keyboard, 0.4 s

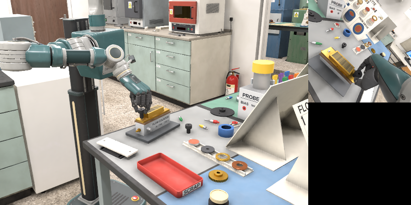R -58 410 1053, 0 100 0, 88 0 -48, 11, tips 16 29 124, 16 65 125, 7 44 71, -9 40 63, -21 39 57. Base. Camera 524, -1 34 94, 100 2 0

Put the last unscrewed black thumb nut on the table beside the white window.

> d1 r8 q3 x11 thumb 0 2 0 index 0 -2 0 middle 0 0 -4 ring -1 0 -4 little 0 1 -3
